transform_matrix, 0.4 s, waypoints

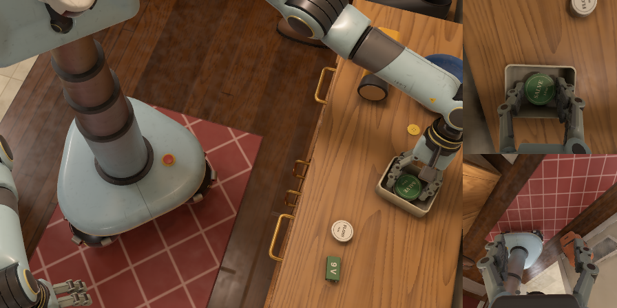R 512 -241 822, -2 0 -100, 0 -100 0, 104. L 616 498 843, 18 -30 -94, -87 -50 0, 54. Camera 787 -3 1847, -37 19 -91, 46 89 0
right matrix: 1.000 0.000 -0.023 0.512 0.000 -1.000 0.001 -0.241 -0.023 -0.001 -1.000 0.822; gripper: 0.104
left matrix: 0.468 -0.866 0.175 0.616 -0.813 -0.500 -0.299 0.498 0.346 -0.003 -0.938 0.843; gripper: 0.054

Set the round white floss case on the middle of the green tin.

left matrix: 0.468 -0.866 0.176 0.617 -0.813 -0.500 -0.298 0.499 0.346 -0.003 -0.938 0.846; gripper: 0.069
